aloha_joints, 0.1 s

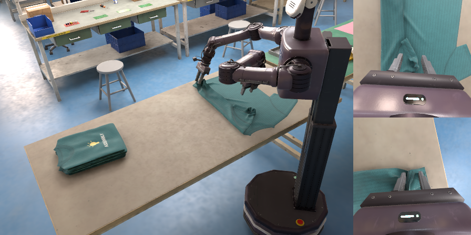R joints 73 55 -91 54 -51 16 -123, 626 -434 57, 35 25 -90, 58 -81 0, 34. L joints 88 -7 -99 111 -71 -28 -30, 289 -175 146, 25 -34 -91, -82 -58 0, 50. Torso joints 762. Base. Camera 267 1481 1147, 22 -78 -58, -97 -22 -8
[1.528, -0.127, -1.726, 1.933, -1.233, -0.480, -0.530, 0.46, 1.275, 0.954, -1.596, 0.938, -0.882, 0.275, -2.147, 0.31, 0.762, 0.000, 0.000, 0.000]

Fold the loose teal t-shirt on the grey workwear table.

[1.528, -0.127, -1.726, 1.933, -1.232, -0.480, -0.530, 0.46, 1.266, 0.927, -1.604, 0.910, -0.872, 0.271, -2.148, 0.31, 0.762, 0.000, 0.000, 0.000]
